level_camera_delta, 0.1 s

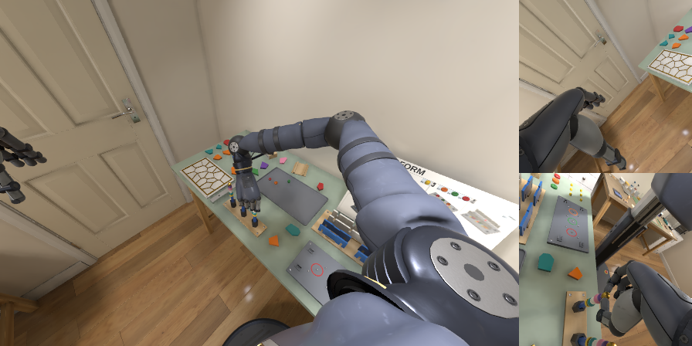R -21 522 375, 1 100 0, 29 0 -96, 2, tips 17 33 106, 18 58 108, 6 43 68, -10 40 60, -21 39 55. L -441 230 235, 0 100 0, 51 0 -86, 96, tips 15 12 123, 21 -106 124, 4 -106 125, -13 -107 122, -28 -104 102. Base. Head -31 44. Camera 668, 0 69 73, 100 0 0

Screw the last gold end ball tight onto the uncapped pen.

R500500501500553500498t500502499i500496499m500500498r500501499l500501499 L500500500 B500500500 E501500
